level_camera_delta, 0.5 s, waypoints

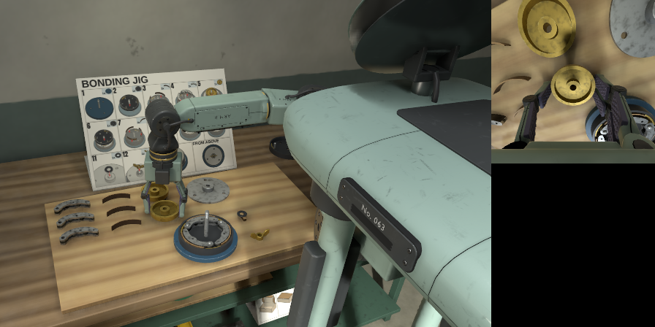R -145 690 895, 1 100 0, 100 -1 7, 71. Base. Camera 726, 4 52 85, 100 -8 0

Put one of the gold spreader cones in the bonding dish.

R533419472500500500491 B500500500
